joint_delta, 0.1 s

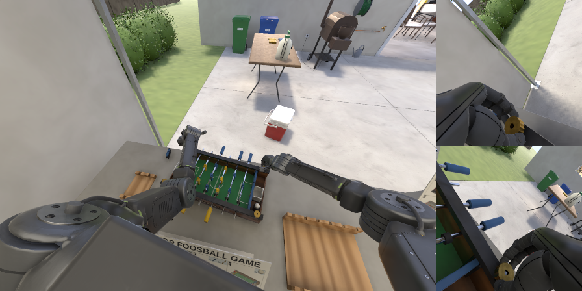R joints 66 19 -102 67 43 -35 54, 604 -45 100, -1 0 -100, 93 38 0, 18, tips 12 23 104, 20 52 106, 5 54 105, -8 36 47, -18 35 43. L joints 33 0 24 62 -41 -67 50, 589 405 102, 0 0 -100, -41 -91 0, 18, tips 14 -23 104, 21 -54 105, 5 -54 105, -8 -34 50, -18 -33 45. Torso joints 860. Base. Camera 128 30 748, 62 24 -75, 36 -93 0

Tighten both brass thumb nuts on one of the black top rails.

R500501500500500500500485t500513497i499492497m500492497r500499500l501499501 L501499500499496497506486t499496499i499502499m500503499r500500498l500499499 B500500500
